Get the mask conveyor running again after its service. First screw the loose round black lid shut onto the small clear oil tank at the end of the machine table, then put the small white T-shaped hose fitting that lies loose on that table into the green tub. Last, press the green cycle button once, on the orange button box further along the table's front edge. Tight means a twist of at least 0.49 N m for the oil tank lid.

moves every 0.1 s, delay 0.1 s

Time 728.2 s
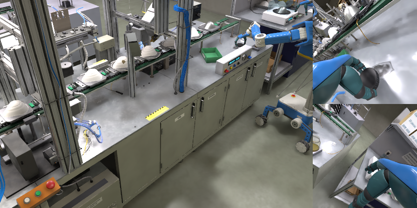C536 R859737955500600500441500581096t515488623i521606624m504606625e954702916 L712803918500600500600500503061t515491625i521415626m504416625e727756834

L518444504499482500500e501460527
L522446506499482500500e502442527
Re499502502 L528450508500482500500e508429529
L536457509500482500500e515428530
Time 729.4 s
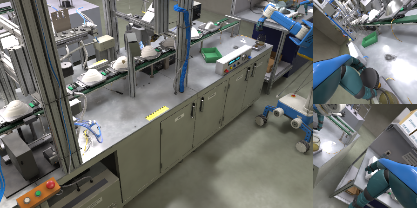C536 R859737956500600500441500581096t515488623i521606624m504606625e954703917 L757769930500600500571500570061t515491625i521415626m504416625e751707870

L516521501500493499500e517499513
L505515499e510499506
hold
hold
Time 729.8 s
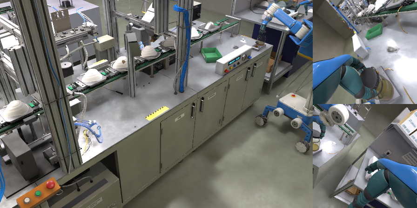C536 R859738956500600500441500581096t515488623i521606624m504606625e954702917 L765777931500600500562500578061t515491625i521415626m504416625e758706876

hold
hold
L500499498
L503502497
L506504496
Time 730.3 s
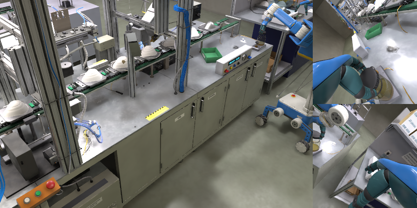C536 R859737955500600500441500581096t515488623i521606624m504606625e954703917 L765778931501600500563500578061t515491625i521415626m504416625e758705876

L505505497
L502505498
L500506499
L500507499500501500500
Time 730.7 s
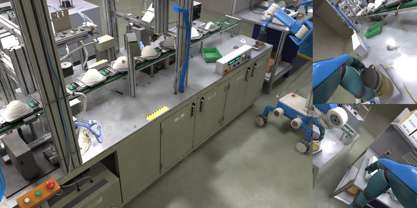C536 R859737955500600500441500581096t515488623i521606624m504606625e954703917 L767780931501600500563500578061t515491625i521415626m504416625e758706876

L500505498500508500500
L500504498500516500500
L499503499501525500500
L498502500501532499500
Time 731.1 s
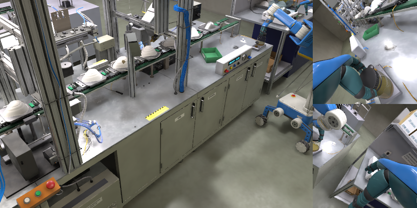C536 R860737955500600500441500581096t515488623i521606624m504606625e954703917 L767781930500600499570501571061t516491625i521415625m503416625e758706876

L498501501500542499500
L499500500500548499500
L501499498500552500500
L501500498501552500500t501473496i499520498m501511498
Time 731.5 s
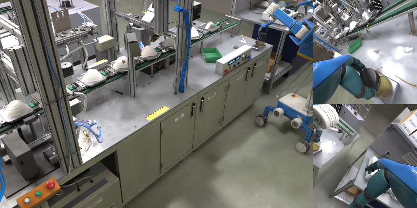C536 R859738956500600500441500581096t515488623i521606624m504606625e954703917 L767782930500600499596500527059t516489625i521415625m503416626e753702870

L501501498501552500500
L501503498500552499500
L501502499500553499500
L501503499500552499500
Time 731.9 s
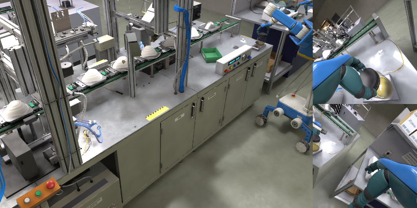C536 R859737955500600500441500581096t515488623i521606624m504606625e954703917 L766783930500600499590500456060t516490625i521415625m503415626e743700858

L501503498500553500500
L500503498500552500500
L500503498499553499500
L501503498499553498500
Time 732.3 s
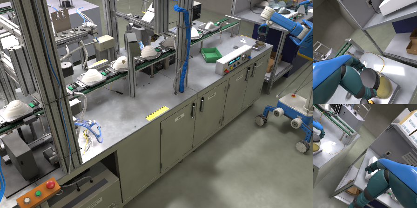C536 R859737955500600500441500581096t515488623i521606624m504606625e954703917 L766783930499600500538500407060t515490625i521415625m503415625e733702843

L502502499499547495500
L503502500498541491500
L502502500497543493500
L501503499500555499500
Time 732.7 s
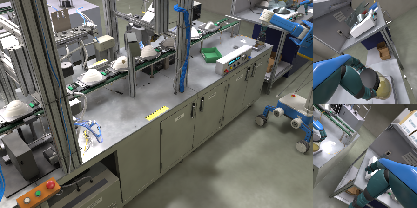C536 R859737955500600500441500581096t515488623i521606624m504606625e954703917 L766783930503600498474499403060t514491625i521416626m503416625e729706836

L499504499504565504500
L499503499504564503500
L500503499502558500500
L500503499499554499500
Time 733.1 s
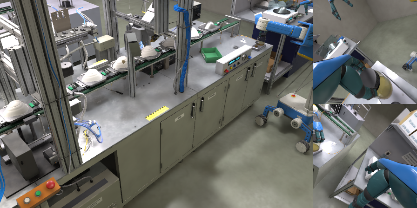C536 R859737955500600500441500581096t515488623i521606624m504606625e954703917 L766783931499600501413499451060t516491625i521416626m504416625e727724842

L500503500499554499500
L500503500499553500500
L500503499499551500500
L500502499499547500500
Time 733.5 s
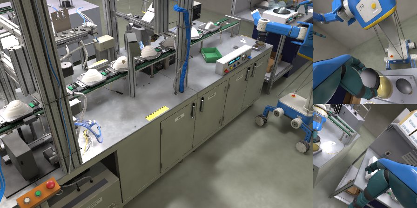C536 R859737955500600500441500581096t515488623i521606624m504606625e954703917 L766783931501600502403500522060t517491625i521416626m504416625e735732859

L500502499498542500500
L500502499499535501500
L500502499499530501500
L500502499499529500500
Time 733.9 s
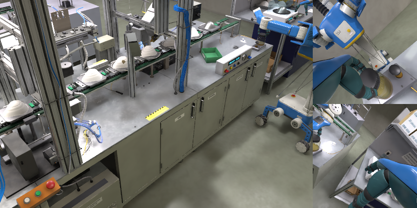C536 R860737955500600500441500581096t515488623i521606624m504606625e954703917 L766784931501600501431500572060t517491625i521416626m504416625e745732871

L500502499499528500500
L501502499499528500500
L501501499500528500500
L501501499500528500500
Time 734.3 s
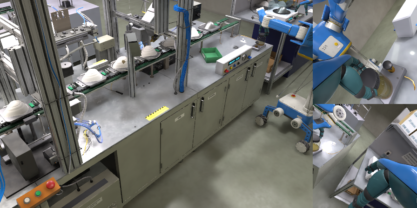C536 R859737955500600500441500581096t515488623i521606624m504606625e954703917 L766784931502600501463500593060t517491625i521416626m504416625e751729876

L500502499499528500500
L500502499499528501500
L500501499499524500500
L500501499500515500500
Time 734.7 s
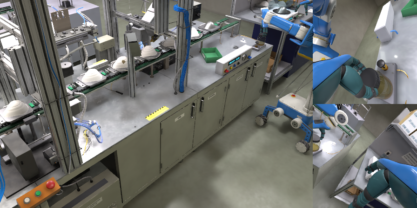C536 R860737955500600500441500581096t515488623i521606624m504606625e954703917 L767784931502600500500500600060t520491625i520416626m503417625e755723878

hold
hold
hold
L499499499500500500500
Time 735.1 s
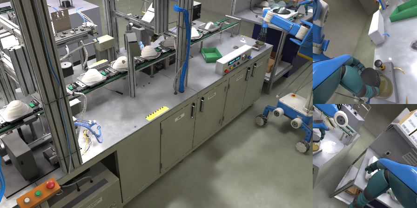C536 R860737955500600500441500581096t515488623i521606624m504606625e954703917 L767784931502600500512500599059t523491625i519416625m503418625e755722878

hold
hold
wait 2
L499499499500500500500
hold
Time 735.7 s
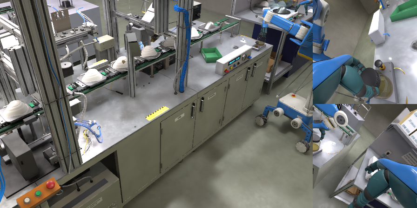C536 R860737955500600500441500581096t515488623i521606624m504606625e954703917 L767784931502600500511500599059t523491625i519416625m503418625e755722878

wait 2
Lt495476496i501517498m501508498
Lt498490500i501507500m501503500
Lt500501500i500499500m500499500
Lt500503500i500498500m500497500
Lt499505500i500496500m500496500
Lt496508500i501493500m501490500
Lt494506500m501492500
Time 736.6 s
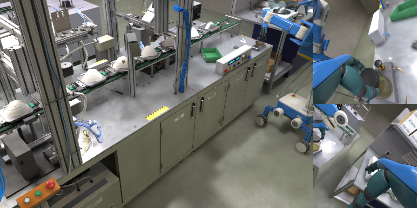C536 R859737955500600500441500581096t515488623i521606624m504606625e954703917 L767784931502600500511500599066t523494625i519412625m502414625e755722878

L501498498t494503500i501498500m501496500
Li501500500
L500493498m501500500e503492501
L500486498t499500500e505485501
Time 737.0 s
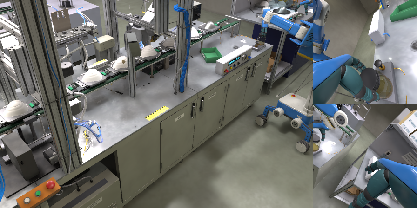C536 R859737955500600500441500581096t515488623i521606624m504606625e954703917 L767784931502600500512500599078t517500625i521407625m503407625e755722878

L500482499500489500500e504486500
L500485499500474500500e500496499
L499487499500460500500e494501496
L499488498500452500500e488503491
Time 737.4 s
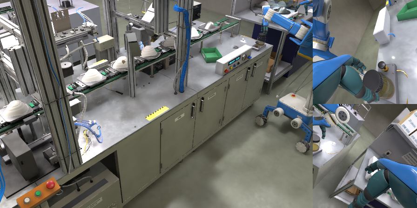C536 R860737955500600500441500581096t515488623i521606624m504606625e954702917 L767778931502600500496500600078t516500625i521407626m504407625e755717878

L499486498500449500500e482500485
L499485499500449500500e478497480
L500485500500449500500e476493476
L500486502500448500500e475492471
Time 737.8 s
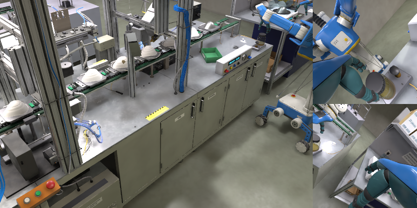C536 R859737956500600500441500581096t515488623i521606624m504606625e954703917 L766774931500600501435499576078t516500625i521407626m504407625e749717872

L500487503500447500500e472497466
L500487505500448499500e473496463
L500489505501448499500e477491463
L500490507501449500500e483484464
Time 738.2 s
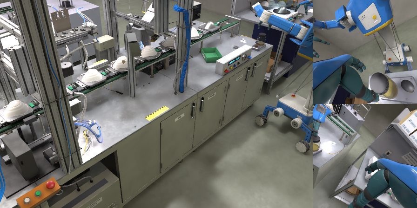C536 R859737956500600500441500581096t515488623i521606624m504606625e954702916 L766769933499600500401499513078t516500625i521407626m504407625e738714859

L500492509500449500500e489480468
L501493510501449500500e495474472
L501495511501448500500e502469477
L501496511501449500500e511460485
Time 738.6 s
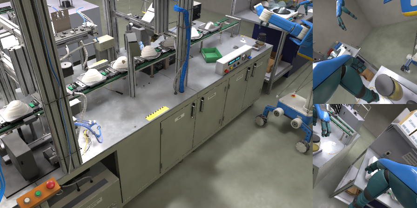C536 R859737955500600500441500581096t515488623i521606624m504606625e954702916 L766766937499600499416499445078t516500625i521407626m504407625e733706846

L501497512501450500500e523451496
L502499511501452500500e540442508
L503501510500454501500
L501501509500456501500
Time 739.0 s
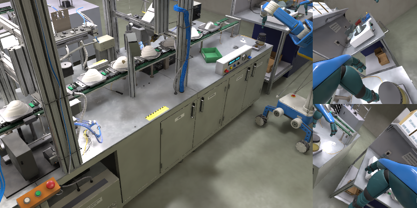C536 R859737955500600500441500581096t515488623i521606624m504606625e954702917 L766765941501600499470499404078t516500625i521407626m504407625e742688844

L499499508501463501500
L498498505501474502500
L498498502500485502500e533488513
hold
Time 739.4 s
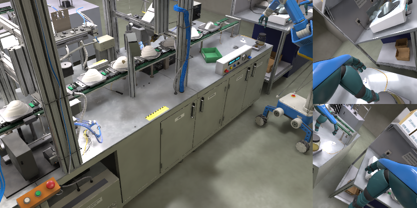C536 R860737956500600500441500581096t515488623i521606624m504606625e954703917 L767766945501600500521499402078t516500625i521407626m504407625e768669853

hold
hold
hold
B502500501
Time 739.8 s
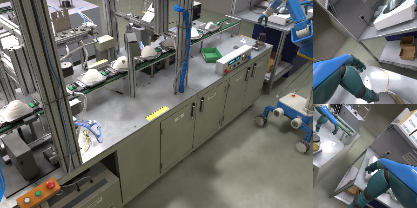C536 R859737955500600500441500581096t515488623i521606624m504606625e954703917 L766766945500600499526499403078t516500625i521407626m504407625e771668854

B510499509
B525497521
B541495533
B550495540
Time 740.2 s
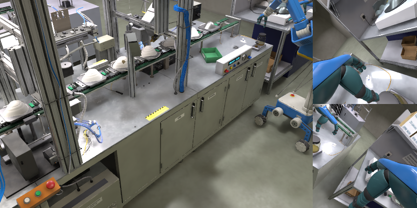C536 R855737958499600501439499579096t515488623i521606624m504606625e950703923 L762765945499600500528500404078t516500625i521407626m504407625e768668856

B551495541
B544496536
B530497525
hold
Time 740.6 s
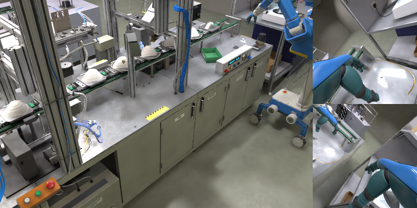C536 R829738976500600499431501572096t515488623i521606624m504606625e928703950 L738767953500600499539499408078t516500625i521407626m504407625e755669862

hold
hold
hold
hold
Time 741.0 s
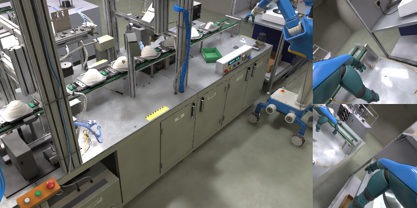C536 R826737976500600500430500571096t515488623i521606624m504606625e925703953 L735765951500600500540500409078t516500625i521407626m504407625e753668863

hold
hold
hold
hold
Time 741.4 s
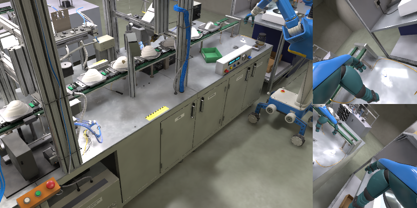C536 R825738977500600500430500571096t515488623i521606624m504606625e925703953 L735766952500600499540499409078t516500625i521407626m504407625e753668863

hold
L500503504500495500500e506502509
L501507510500489500500e514504520
L503514519500481500500e523509534
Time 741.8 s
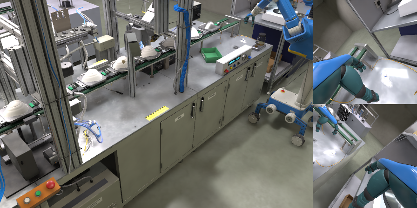C536 R825737977500600500430500571096t515488623i521606624m504606625e925703953 L735766952500600499542499409078t516500625i521407626m504407625e754668864

L503521525500474500500e523518542
L501529530500467501500e516530546
L499535531501463501500e506542545
L497539528501461501500e499551543
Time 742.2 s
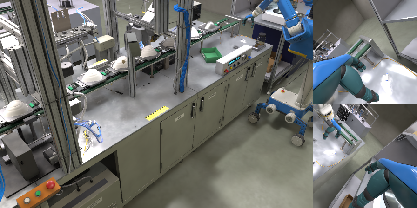C536 R825737977500600500430500571096t515488623i521606624m504606625e925703953 L736774962500600498570499428078t516500625i521407626m504407625e762675879

L496542522501462500500e495559539
L496540516501465500500e493559533
L497536510501470501500e494557525
L498528506501482501500e493544516
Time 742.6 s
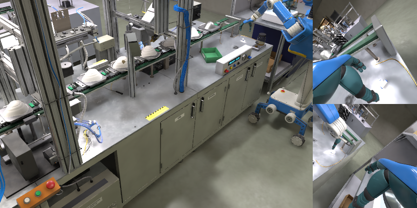C536 R825738977500600500430500571096t515488623i521606624m504606625e925703953 L735791972501600499596499472078t516500625i521407626m504407625e760697894

L499521502e493531507
L499509500501499500500e494515503
L500503499
hold
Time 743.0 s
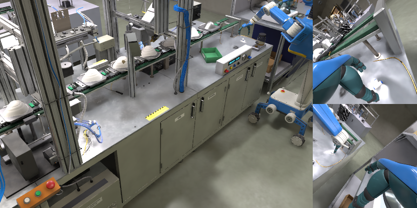C536 R825738977500600500430500571096t515488623i521606624m504606625e925703953 L734800974500600500599500488078t516500625i521407626m504407625e757710898

hold
hold
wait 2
L499498497
hold
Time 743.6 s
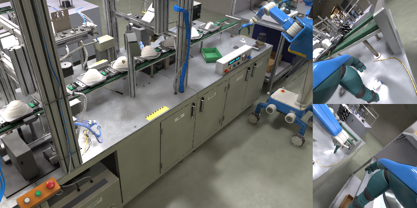C536 R825737977500600500430500571096t515488623i521606624m504606625e925703953 L734800974500600500599500488078t516500625i521407626m504407625e757710898

L499498498
hold
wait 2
L500503499t499491500i500511500m500512500
L499509500e497513502
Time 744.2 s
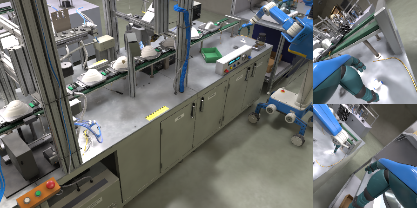C536 R825737977500600500430500571096t515488623i521606624m504606625e925703953 L734800974500600500599500488078t516500625i521407626m504407625e757709898

L498517500499501500500t499491500i500511500m500511500e493520502
L498521500t500492500i500504500e491525502
L498524499500501500500t500500499i500502500m500501500e492527502
L499525499t501491499i500508499m500504499e493528501
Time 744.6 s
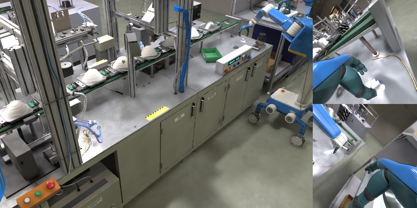C536 R825737977500600500430500571096t515488623i521606624m504606625e925702953 L733806974500600499599500488054t515489625i521420626m504420626e755715898

L499519499t500500499i500502500m500501500e494523500
L500513499t500490499i500506499m500503499e497516500
L500506498t500501500i500496500m500498500e498510500
hold
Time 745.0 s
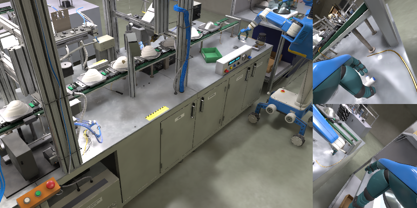C536 R825737977500600500430500571096t515488623i521606624m504606625e925703953 L733815975500600499599499487046t515484624i521425625m504422625e752724898

hold
Li500497500
L500499499
Lt500488500i500511500m500511500
hold
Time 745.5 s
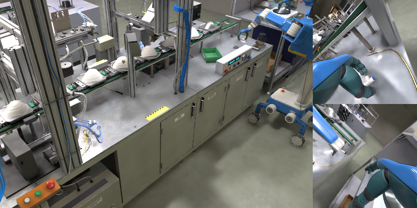C536 R825737977500600500430500571096t515488623i521606624m504606625e925703953 L733815974500600499599500487050t515485624i521420625m504421625e752725898

Lt500489500i500512500m500512500
Lt500490500i500511500m500512500
L500495499t500490500i500511500m500511500
L500489499t500494500i500502500m500505500e495499497
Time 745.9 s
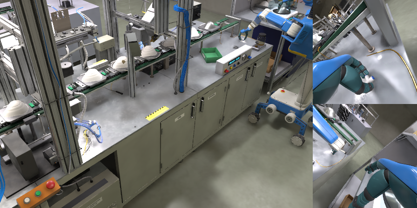C536 R825737977500600500430500571096t515488623i521606624m504606625e925703953 L733815974500600500599500487022t515472624i521435625m504435625e752725898

L499477498t500496498i500502499m500500499e492492494
L498464496t501491496i499506497e492481492
L495452493500502500500t502488495i499510496m500501498e490469488
L491446489500504500500e487462483
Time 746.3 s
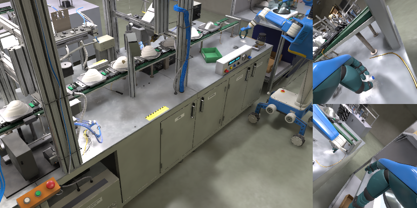C536 R825738977500600500430500571096t515488623i521606624m504606625e925703953 L732808974500600500599500487017t515470624i521436625m504439625e749721896

L483450480500506500500t502489497i500510497m500504499
L475457470500507500500
L467467463500508500500
L463478460500508500500i499510497e472476458
